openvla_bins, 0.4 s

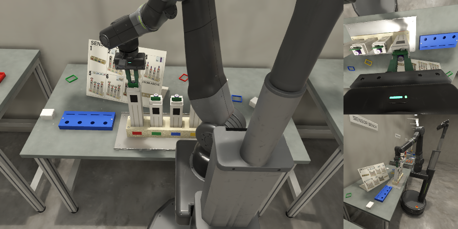R -154 -132 995, 0 70 72, -100 -1 1, 17. Base. Camera 926, 2 -70 -72

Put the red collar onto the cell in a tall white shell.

128 128 128 128 128 128 73 128 128 128
